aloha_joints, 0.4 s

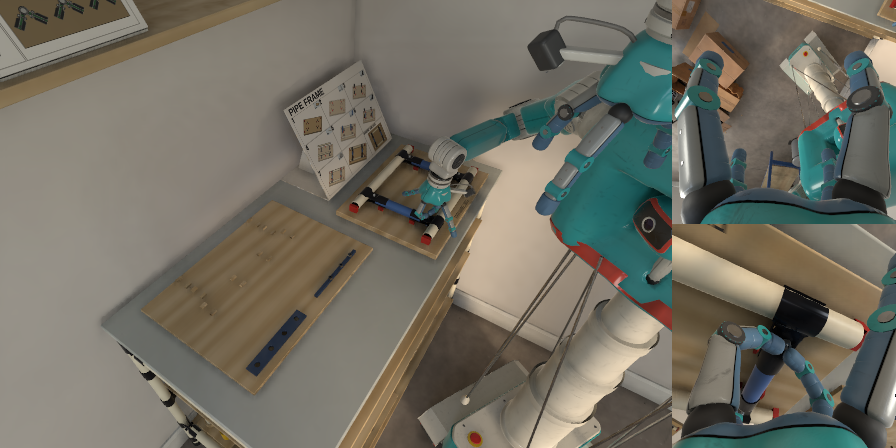R joints -36 46 14 131 45 -92 2, 168 -480 851, 4 -6 -100, 99 16 3, 4, tips 0 -9 110, 96 0 108, 0 9 110, -96 0 109. L joints 132 19 -76 41 -57 115 -31, 417 -17 1390, 0 0 -100, 0 -100 0, 126, tips 0 73 123, 73 0 123, 0 -73 123, -73 0 123. Torso joints 524. Base. Camera 770 129 1616, -33 -64 -70, -89 45 0
[2.303, 0.324, -1.327, 0.722, -0.989, 2.001, -0.535, 1.00, 0.000, 0.073, 0.123, 0.073, 0.000, 0.123, 0.000, -0.073, 0.123, -0.073, 0.000, 0.123, -0.626, 0.799, 0.245, 2.295, 0.781, -1.603, 0.028, 0.03, 0.000, -0.009, 0.110, 0.096, 0.000, 0.108, 0.000, 0.009, 0.110, -0.096, 0.000, 0.109, 0.524, 0.000, 0.000, 0.000]

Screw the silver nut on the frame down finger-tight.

[2.304, 0.323, -1.327, 0.721, -0.989, 2.002, -0.536, 1.00, 0.000, 0.073, 0.123, 0.073, 0.000, 0.123, 0.000, -0.073, 0.123, -0.073, 0.000, 0.123, -0.582, 0.660, 0.320, 2.313, 0.723, -1.736, 0.418, 0.07, 0.000, -0.011, 0.113, 0.096, 0.000, 0.108, 0.000, 0.011, 0.112, -0.096, 0.000, 0.109, 0.523, 0.000, 0.000, 0.000]
